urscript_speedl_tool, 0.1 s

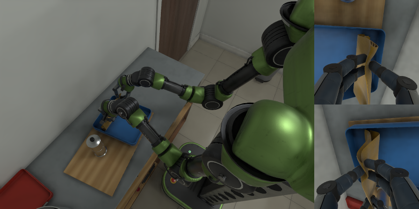R -174 839 553, -40 91 -12, 86 33 -39, 0, tips 0 -11 145, 12 4 147, -12 5 147. L -225 840 434, -30 94 13, -86 -33 39, 0, tips 0 12 145, 12 -7 148, -12 -5 147. Base. Camera 978, 3 85 52, 100 -4 0

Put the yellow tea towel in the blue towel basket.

speedl(in_tool([0.002, 0.063, 0.037, 0.17, 0.00, -0.06]), a=5) # right
rq_move(255) # right
set_thumb([0.000, 0.000, 0.000]) # right
set_index([0.000, 0.000, 0.000]) # right
set_middle([0.000, 0.000, 0.000]) # right
speedl(in_tool([-0.002, -0.060, 0.025, -0.18, -0.07, -0.03]), a=5) # left
rq_move(255) # left
set_thumb([0.000, 0.000, 0.000]) # left
set_index([0.000, 0.000, 0.000]) # left
set_middle([0.000, 0.000, 0.000]) # left
set_base([0.000, 0.000, 0.00])
